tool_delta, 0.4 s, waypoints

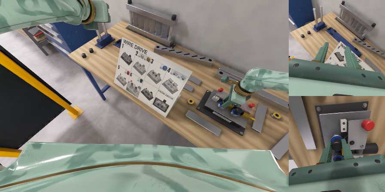R 433 559 280, 0 100 0, 47 0 89, 26. L -162 231 468, 2 57 82, 100 0 -3, 46. Base. Camera 661, 0 87 50, 100 0 0

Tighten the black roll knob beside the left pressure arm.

R499501499500500500515 L500500500 B500500500
